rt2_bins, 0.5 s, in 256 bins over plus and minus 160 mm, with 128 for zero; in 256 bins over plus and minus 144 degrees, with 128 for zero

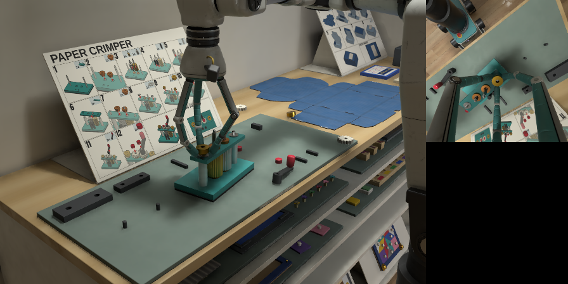R 436 107 109, 0 2 -100, 89 45 1, 28, tips 0 -19 199, 19 10 199, -17 10 199. Base. Camera -152 692 485, 63 -66 -40, -72 -69 -1

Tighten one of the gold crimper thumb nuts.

0 128 128 128 128 128 166 206 128 126 128 129 129 128 127 129 128 128 128 128
